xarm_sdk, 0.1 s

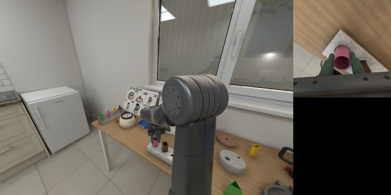R 348 297 78, 0 1 -100, 72 -69 -1, 36. Base. Camera -94 55 595, 76 54 -37, 58 -81 0
arm.set_servo_cartesian([348.5, 297.4, 78.5, -179.6, -0.3, 46.0])
arm.set_gripper_position(277)
base.move(0.0, 0.0, 0.0)

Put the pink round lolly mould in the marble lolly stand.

arm.set_servo_cartesian([348.4, 296.9, 78.0, -179.7, -0.2, 46.0])
arm.set_gripper_position(385)
base.move(0.2, 0.0, 0.0)
